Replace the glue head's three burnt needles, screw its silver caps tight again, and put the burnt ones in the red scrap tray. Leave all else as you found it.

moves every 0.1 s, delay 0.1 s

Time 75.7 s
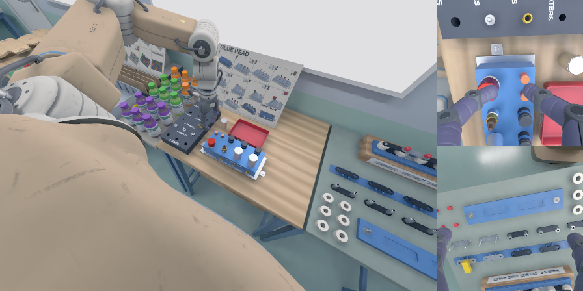C556 R654575237500600500427500569126t500426646i500574647e598492220 L492619358500600501551499586027t500522647i500479647e443528353 E544555

L523495468e529493500
L521497470e528492499
L518504473e527498498
L513514479
L508520488
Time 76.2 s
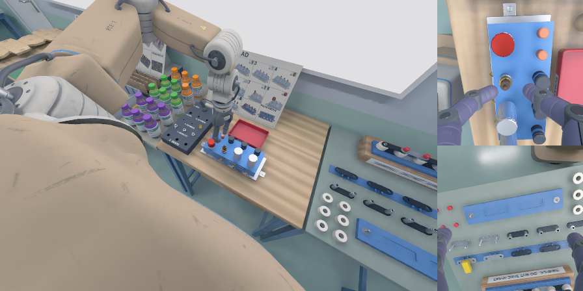C556 R654575237500600500427500569126t500426646i500574647e598492221 L503619343500600501550499586027t500522647i500479647e456526353 E544555

L502522496
L499522499
L499518499
L499511498
hold
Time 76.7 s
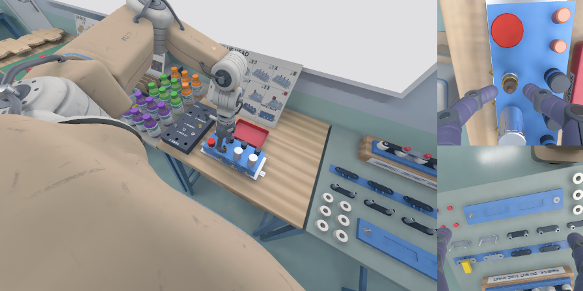C556 R654575237500600500427500569126t500426646i500574647e598492220 L505629340500600500551500586027t500522647i500479647e461533353 E544555

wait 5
L499499500
hold
hold
hold
Lt500494500i500506500
hold
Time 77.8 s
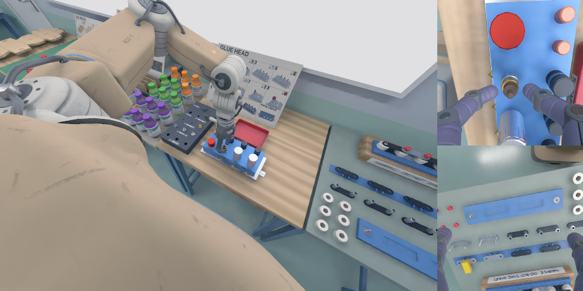C556 R654575237500600500427500569126t500426646i500574647e598492220 L505631340500600500551500586027t500522647i500479647e461534353 E544555

Lt500494499i500506499
Lt500494499i500506499
Lt500494500i500506500
Lt500499499i500503499
Lt500496497i500509496
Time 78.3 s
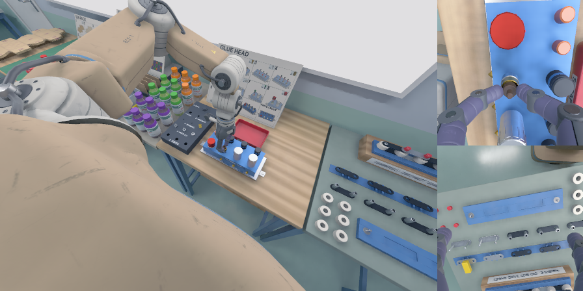C556 R654575237500600500427500569126t500426646i500574647e598492220 L505631340500600500551500586013t500514647i500485648e461533353 E544555

Lt500491495i500515493
Lt500489495i500515493
Lt500489496
hold
hold
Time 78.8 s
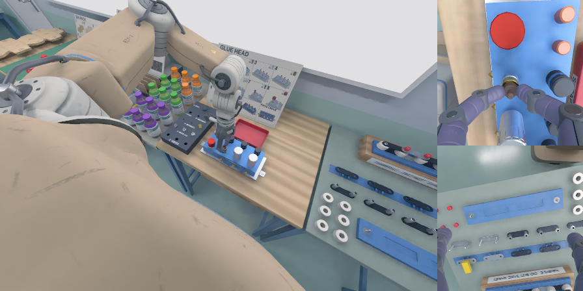C556 R654575237500600500427500569126t500426646i500574647e598492220 L505631340500600500551500586010t500514645i500487646e461534353 E544555

L499496499t500490496
L499493499t500492497i500512495
L499491500t500495498i500507497
L499491500t500496499i500506498
L499491499
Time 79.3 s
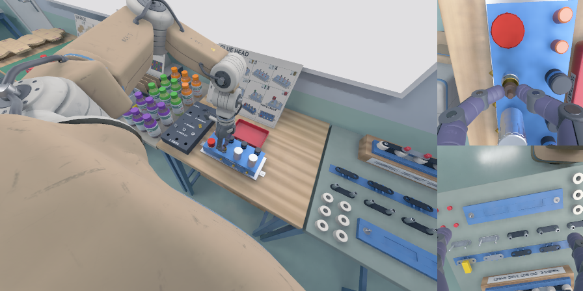C556 R654575237500600500427500569126t500426646i500574647e598492220 L505629340500600500551500586011t500514645i500487646e461532353 E544555

L500492499
hold
hold
hold
L499496499
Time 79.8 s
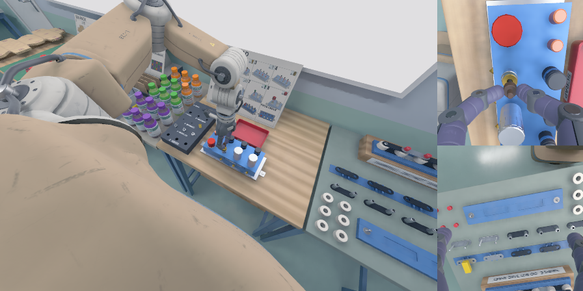C556 R654575237500600500427500569126t500426646i500574647e598492220 L505626340500600500551500586012t500515646i500486646e460531353 E544555

L498494499
L498492499
L499491499
L499491499
L499491499
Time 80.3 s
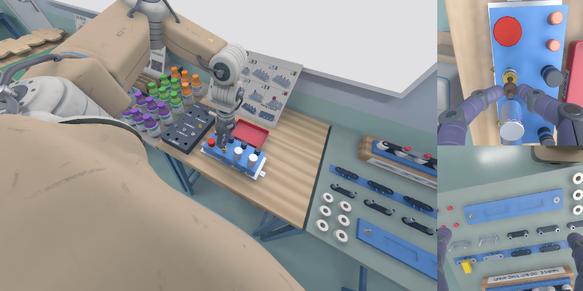C556 R654575237500600500427500569126t500426646i500574647e598492220 L505623340500600500551500586012t500515646i500486646e460530353 E544555

L499492499
L500493500
hold
hold
hold
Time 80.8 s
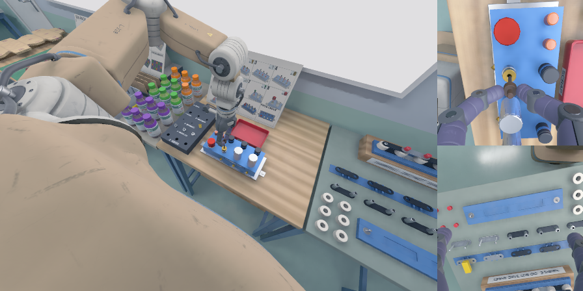C556 R654575237500600500427500569126t500426646i500574647e598492220 L505621340500600500551500586012t500515646i500486646e459528353 E544555

L502493502
L506488507
L511487512
L515490516
L518495519e516495497
L520499522
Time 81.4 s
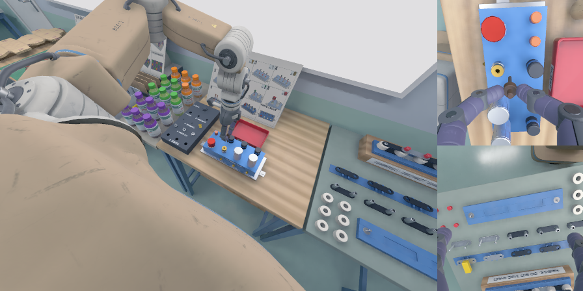C556 R654575237500600500427500569126t500426646i500574647e598492220 L509617345500600500551500586012t500515646i500486646e461526352 E544555

L522501524t500495498
L523502525t500494498i500509497
L524501525t500493497i500511496
L524501526t500492496i500512495
L524502526t500491496i500513494
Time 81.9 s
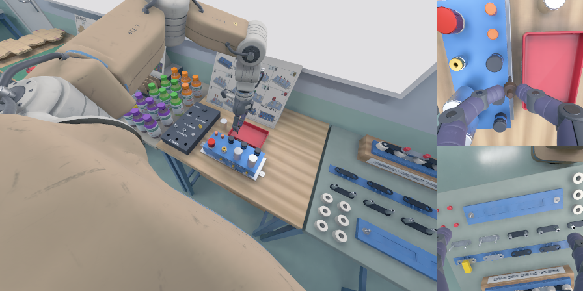C556 R654576237500600500427500569126t500426646i500574647e598492221 L522619359500600499551501586011t500514646i500486646e475527349 E544555

L522505525t500490496i500515494
L520513523
L516521518
L511527511
L505529505
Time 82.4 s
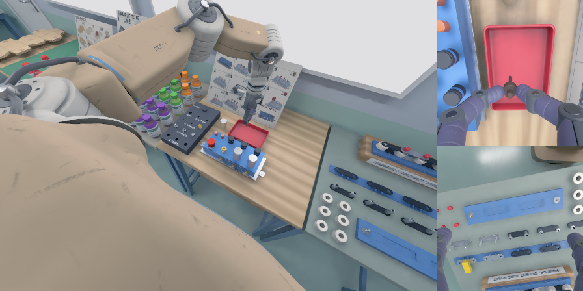C556 R654576237500600500427500569126t500426646i500574647e598492221 L532624370500600499551501586010t500514645i500487646e489533343 E544555

L500528501
L499525499
L498521498
L498518497t500494498i500510496
L497510498t500497499i500506498
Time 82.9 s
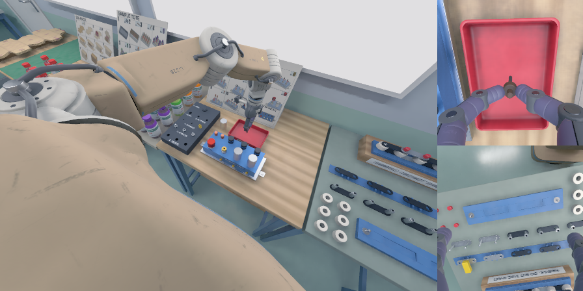C556 R654576237500600500427500569126t500426646i500574647e598492221 L534638372500600500551500586010t500514645i500487646e495545338 E544555

L497503498
Lt500495499
Lt500495498
Lt500497499i500504499
Lt500499500i500502500
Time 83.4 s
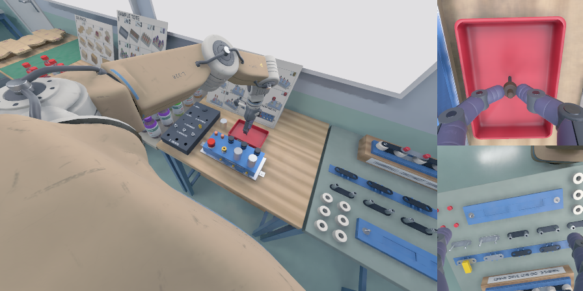C556 R654576237500600500427500569126t500426646i500574647e598492221 L534641372500600500551500586011t500514646i500486646e495547338 E544555

L497498498t500501500i500499500
L497497498t500503500i500497500
L498496499t500505500i500495500
L498495499t500510500i500490500
L497494498t500508500i500492500
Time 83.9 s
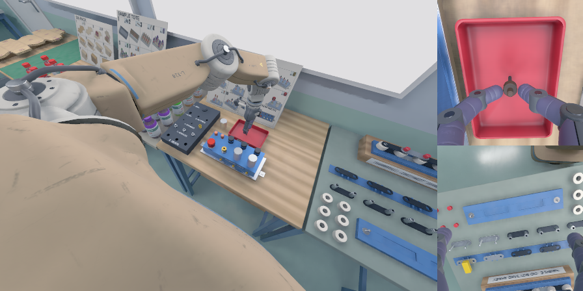C556 R654576237500600500427500569126t500426646i500574647e598492221 L534641372500600500551500586018t500518646i500483646e495547338 E544555

hold
L497497498t500501500
Li500499500
hold
hold
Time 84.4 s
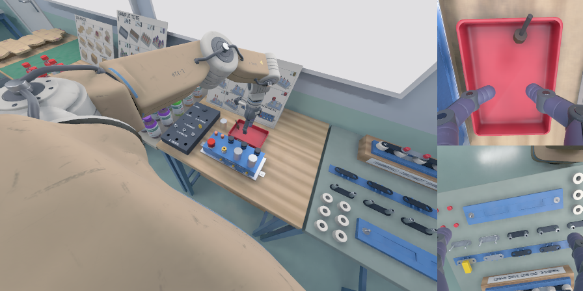C556 R654576237500600500427500569126t500426646i500574647e598492221 L534639372500600500551500586033t500526646i500476647e495546338 E544555

hold
L496498497
L495498497
hold
hold
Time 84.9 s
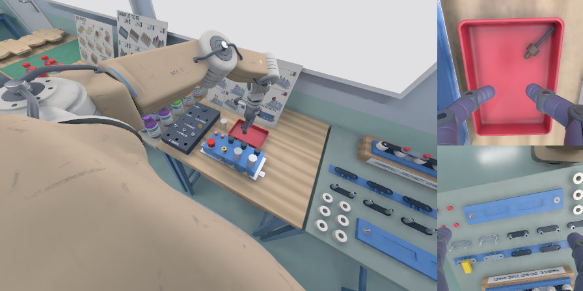C556 R654576237500600500427500569126t500426646i500574647e598492221 L533639372500600500551500586034t500526646i500475647e494545339 E544555

hold
L498492497t500499500i500501500
L498484497t500495499i500506499
L497478498t500497500i500503500
L495476499t500496499i500506499
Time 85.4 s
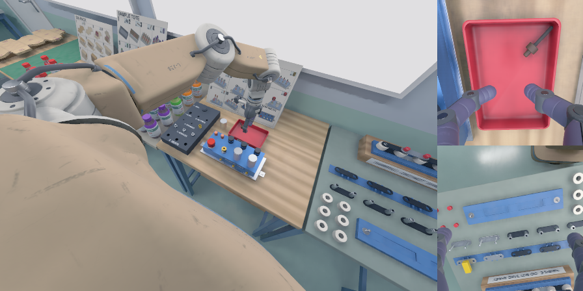C556 R654576237500600500427500569126t500426646i500574647e598492221 L533634371500600501551500586027t500522646i500479646e492541341 E544555

L493474498t500500501i500499500
L489473498
L482476497i500498501
L475481496
L468487495
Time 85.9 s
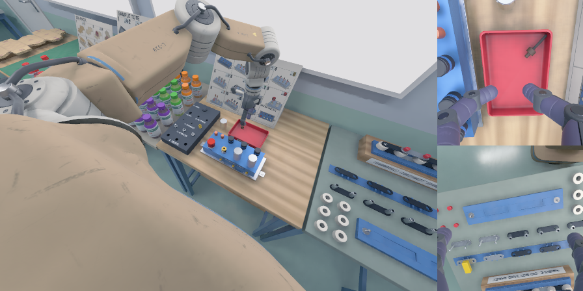C556 R654576237500600500427500569126t500426646i500574647e598492221 L528624371500600501551499586027t500522646i500478646e485533345 E544555

L464492495
L461496495e465492511
L462498495
L461498494
L459497493
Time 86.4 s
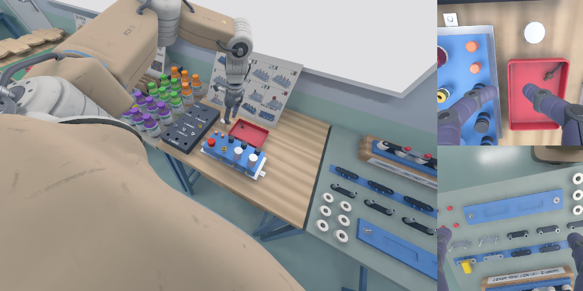C556 R654575237500600500427500569126t500426646i500574647e598491220 L511620369500600501551499586027t500522647i500478647e466527352 E544555

L459498494
L460498495
L461497495
L461496494
L463496495
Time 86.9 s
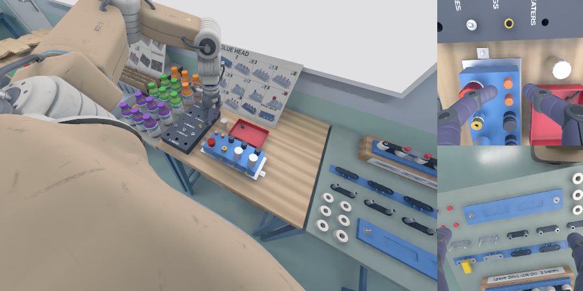C556 R654575237500600500427500569126t500426646i500574647e598491220 L490620366500600501551499586027t500522647i500478647e445527353 E544555

L465497496
L467499496
L469503495
L473509495
L479515496
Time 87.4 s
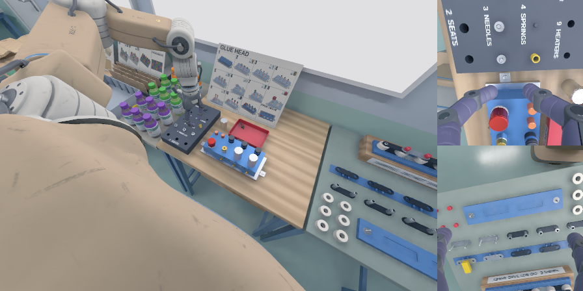C556 R654575237500600500427500569126t500426646i500574647e598492220 L474620364500600500551499586027t500522647i500478647e428529350 E544555

L486520498
L493521499
L497520498
L499517498
L500510498
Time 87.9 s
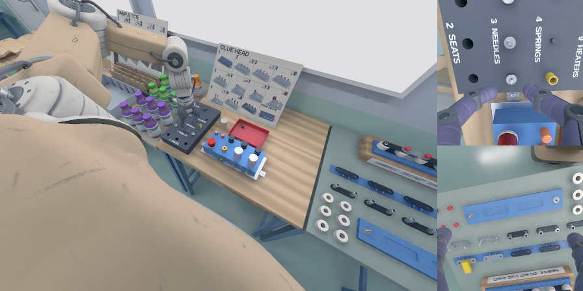C556 R654575237500600500427500569126t500426646i500574647e598492220 L469631363500600500551500586027t500522647i500478647e425533349 E544555

hold
hold
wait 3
L501498499
L502498499
L502498499
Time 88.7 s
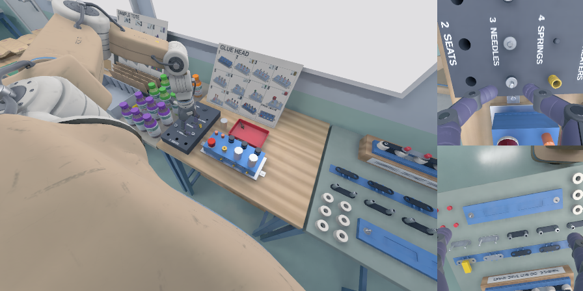C556 R654575237500600500427500569126t500426646i500574647e598492220 L469633364500600500551500586027t500522647i500478647e425535349 E544555

hold
hold
hold
L499501499
L499504499
L500506499
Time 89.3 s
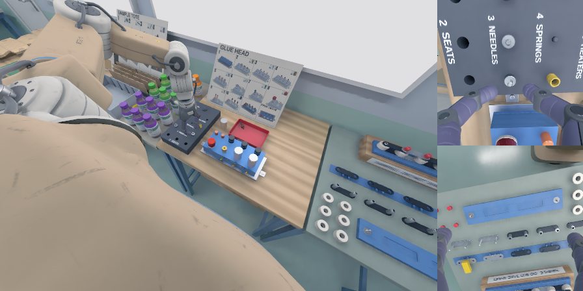C556 R654575237500600500427500569126t500426646i500574647e598492220 L469633364500600500551500586027t500522647i500478647e426535349 E544555

L500507499
L500508498
L500508498
L500507499
L500505499
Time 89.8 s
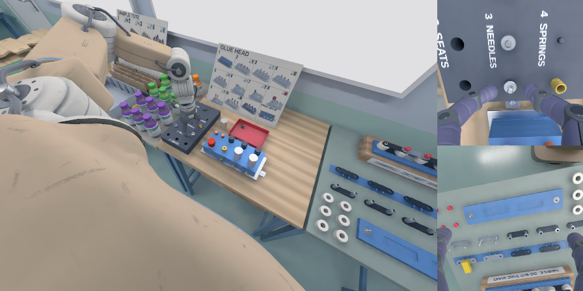C556 R654575237500600500427500569126t500426646i500574647e598492220 L469637364500600500551500586027t500522647i500478647e427536350 E544555

L500502499
hold
hold
Lt500494500i500506500
L500499499
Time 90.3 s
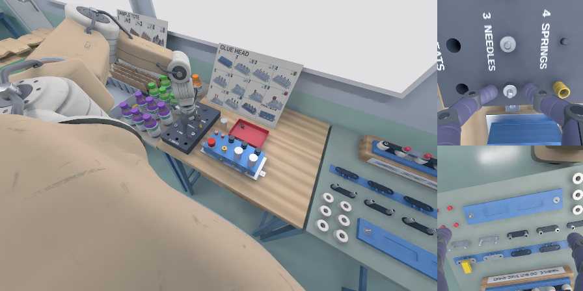C556 R654575237500600500427500569126t500426646i500574647e598492220 L469639364500600500551500586027t500522647i500478647e428537350 E544555

Lt500494500i500506500
L500500498t500494500i500506500
Lt500494500i500506500
Lt500498499i500502499
Lt500494497i500508497
Lt500490495i500513494
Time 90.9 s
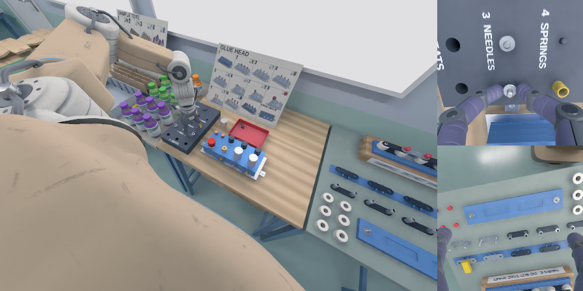C556 R654575237500600500427500569126t500426646i500574647e598492220 L470639364500600501551499586013t500515647i500485647e428537350 E544555

Lt500488495i500517493
hold
hold
L500497499
L500495499
L500493499t500491496i500514494
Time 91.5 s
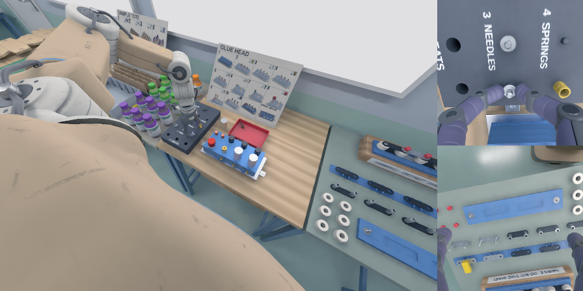C556 R654575237500600500427500569126t500426646i500574647e598492220 L470639364500600500551500586011t500513646i500486646e428537350 E544555

L500492499t500494498i500509497
L500490499t500496498i500507497
L500489499
L500489499t500495498
L500489499
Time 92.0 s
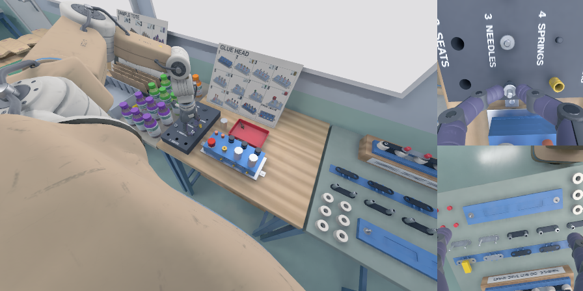C556 R654575237500600500427500569126t500426646i500574647e598492220 L470636364500600500551500586012t500514646i500486646e427536350 E544555

L499489498
L499490498
L500491498
L501491498
L500492498
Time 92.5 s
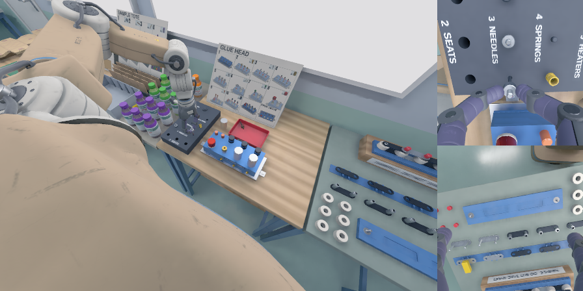C556 R654575237500600500427500569126t500426646i500574647e598492220 L469631364500600500550500586012t500514646i500486646e425534349 E544555

L499493499
hold
L500497499
hold
hold
L500492498
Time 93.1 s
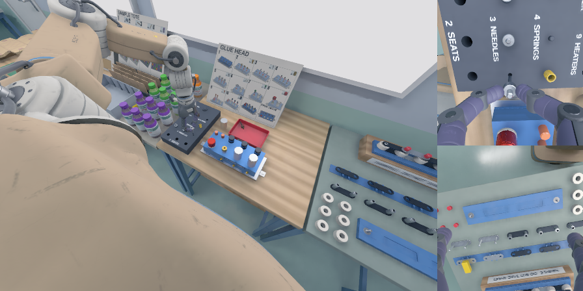C556 R654575237500600500427500569126t500426646i500574647e598492220 L470629364500600500551500586012t500514646i500486646e425534349 E544555

L500484498
L501479497
L503477496
L508477493
L515479489
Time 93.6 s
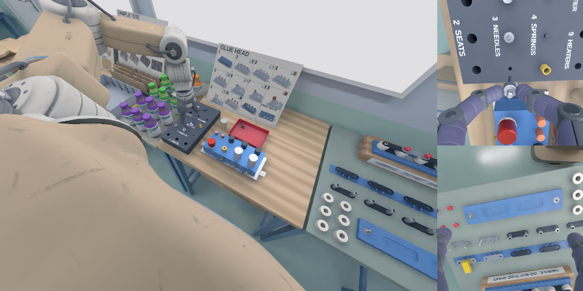C556 R654575237500600500427500569126t500426646i500574647e598492220 L470621363500600501550499586012t500514646i500486646e424531348 E544555

L522485485
L525491482
L528496479
L529498478e531492507
L529498478e534487505
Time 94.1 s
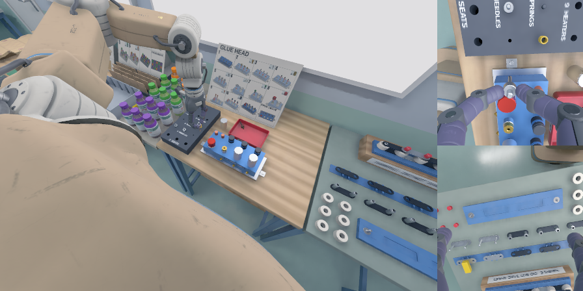C556 R654575237500600500427500569126t500426646i500574647e598492220 L481616356500600501551500586012t500514646i500486646e432528351 E544555

L529497479t500494498i500508497e535487504
L527497480i500507498e533492502
L525497481
L523498481
L524498482t500495498i500508497
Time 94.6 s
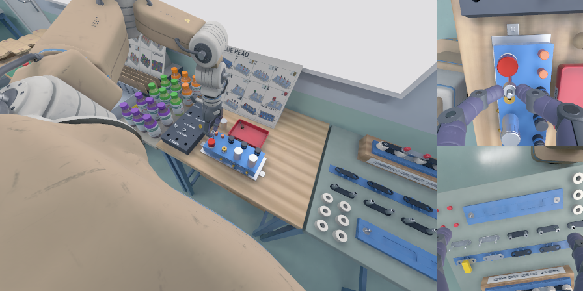C556 R654575237500600500427500569126t500426646i500574647e598492221 L495616346500600501550500586012t500514646i500485647e448524353 E544555

L521503485
L517508488
L510512493
L504513497
L500509499
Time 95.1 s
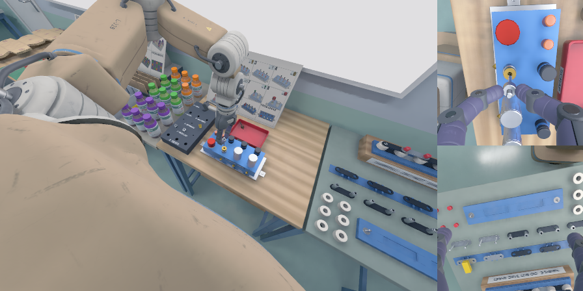C556 R654575237500600500427500569126t500426646i500574647e598492221 L505619340500600500551500586012t500514646i500485646e459525353 E544555

L499503499
hold
hold
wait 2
L498499500
hold
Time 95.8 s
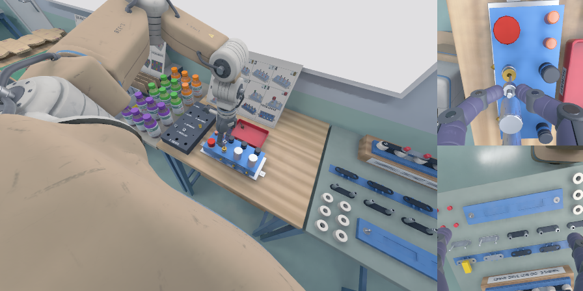C556 R654575237500600500427500569126t500426646i500574647e598492220 L505622340500600500551500586012t500514646i500485646e460527353 E544555

hold
hold
L499499498
L499500497
L499501497
L499501498
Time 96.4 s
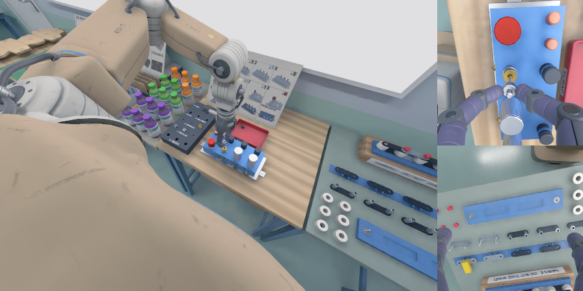C556 R654575237500600500427500569126t500426646i500574647e598492220 L505622340500600500551500586012t500514646i500485646e460527353 E544555

L499501499
L499502499
L499503499
L499502499
L499501499
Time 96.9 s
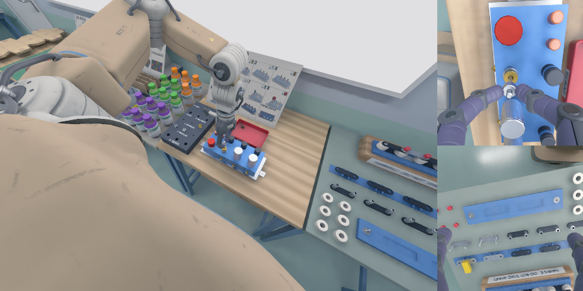C556 R654575237500600500427500569126t500426646i500574647e598492220 L505624340500600500551500586012t500514646i500485646e460528353 E544555

hold
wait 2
L500500499
L500501499
L500503500
L500504500
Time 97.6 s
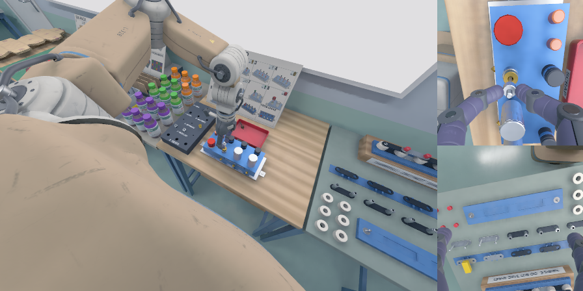C556 R654575237500600500427500569126t500426646i500574647e598492220 L505625340500600500551500586012t500514646i500485646e461529353 E544555

L500505500
L499506499
L499506499
L499505499
L499505499
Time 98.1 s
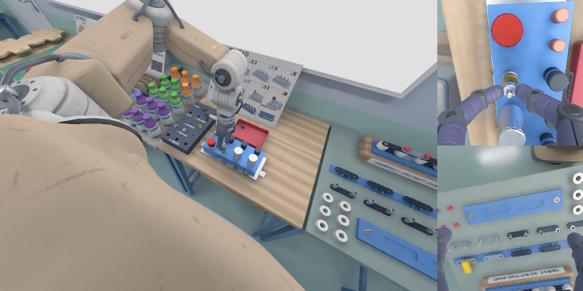C556 R654575237500600500427500569126t500426646i500574647e598492220 L505628340500600500551500586012t500514646i500485646e461531353 E544555

L499505499
L499504499
L499502499
hold
hold
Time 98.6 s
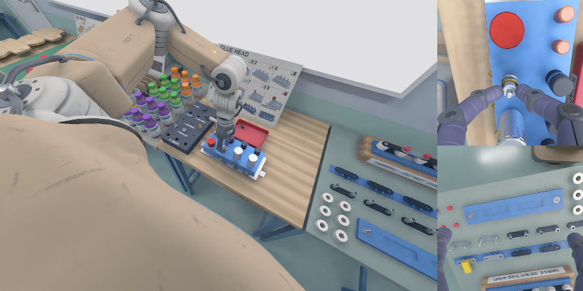C556 R654575237500600500427500569126t500426646i500574647e598492220 L505631340500600500551500586011t500514646i500486646e462533353 E544555

L499499500t500497499i500506498
L500499500t500499500i500502500
Lt500501500i500499500
L499498499t500503500i500497500
L499498499t500505500i500495500
Lt500507500i500494500
Lt500505500i500496500
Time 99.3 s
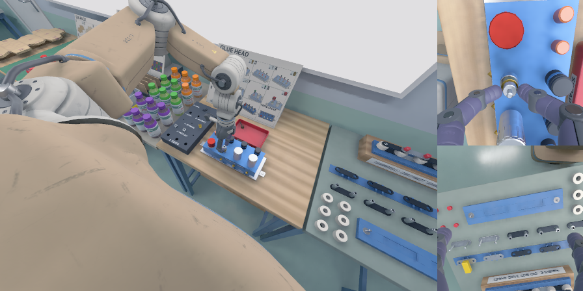C556 R654575237500600500427500569126t500426646i500574647e598492220 L505631340500600500551500586018t500517646i500483647e462533353 E544555

hold
L499497499
L499491499
L499483499
L498478499e498484499
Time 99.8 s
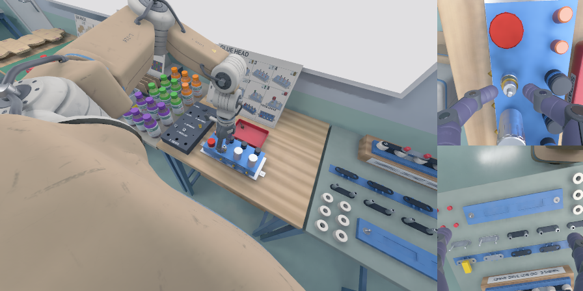C556 R654575237500600500427500569126t500426646i500574647e598492220 L505629340500600500551500586027t500522646i500479647e461532353 E544555

L496476501
L491478508
L486482515
L482491523
L479498527
